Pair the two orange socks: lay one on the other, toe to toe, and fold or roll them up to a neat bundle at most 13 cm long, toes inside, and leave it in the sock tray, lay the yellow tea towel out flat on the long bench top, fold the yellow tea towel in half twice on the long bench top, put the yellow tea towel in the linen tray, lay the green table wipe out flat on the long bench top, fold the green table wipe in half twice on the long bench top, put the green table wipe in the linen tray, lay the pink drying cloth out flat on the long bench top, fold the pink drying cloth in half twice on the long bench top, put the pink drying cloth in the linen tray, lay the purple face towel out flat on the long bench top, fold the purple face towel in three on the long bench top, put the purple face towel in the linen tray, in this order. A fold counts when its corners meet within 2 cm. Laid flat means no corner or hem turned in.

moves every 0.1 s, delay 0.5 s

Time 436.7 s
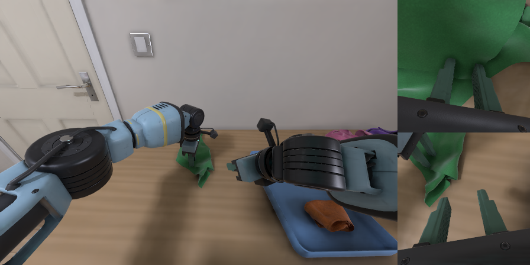C533 R529573324474569567593500537036e618549275 L494601355499600500483500401023e448541295 E500532

L500502503
L501502502500500500495
L500502502
L500502503
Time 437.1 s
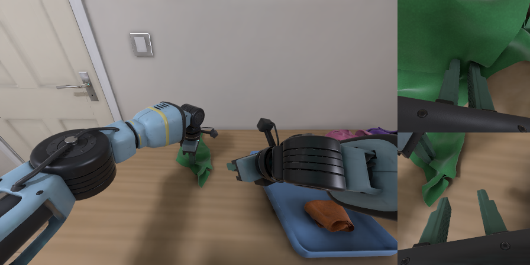C533 R529573324474569567593499537036e618549275 L495601356499600500483500401012e450541294 E500532

L500502502
hold
hold
hold
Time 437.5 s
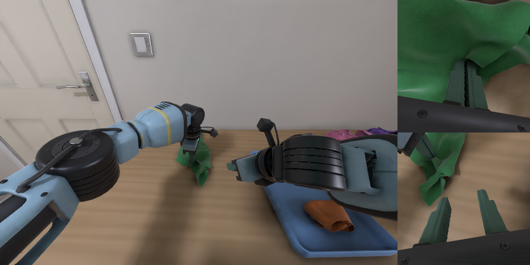C533 R529573324474569567593499537036e618549275 L495601357499600500483500401002e451542294 E500532

L499493499502497500500
L498484499503493500500
L498478499504492500500
L499478498503492500500e489482499
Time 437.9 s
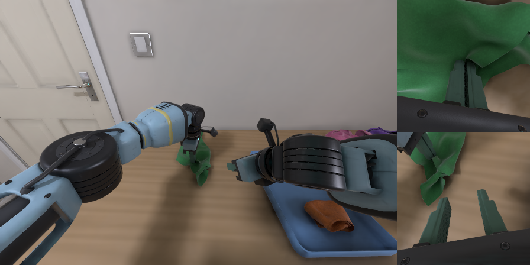C533 R529573324474569567593499537036e618549275 L495601358499600501483500401002e452542294 E500532

Re500496500 L499478498503492500500
L498480499503493500500
L499487499502496500500
hold
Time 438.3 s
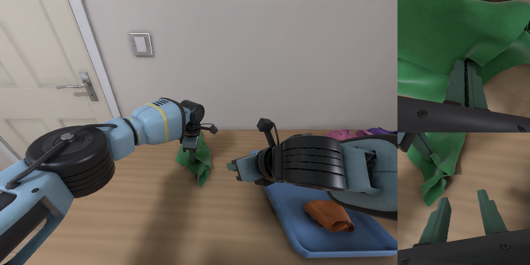C533 R529573324474569567593500537036e618549275 L494595357499600505492505400002e448538294 E500532

hold
hold
hold
R500499500501500500500 L498495500502496499500
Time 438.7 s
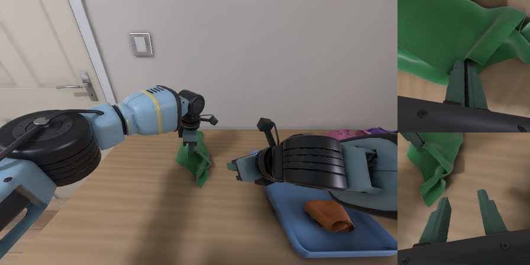C533 R529573324474569567593500537036e618548275 L494588357498600509500509400002e444531294 E500532

R499498499502499501500 L496489499505492498500
R499497498502498502500 L494482498507488496500
R499496498503498502500 L494479497507486495500
R499496499503498502500 L494478497507485495500
R499496499503497502500 L494478498507485496500
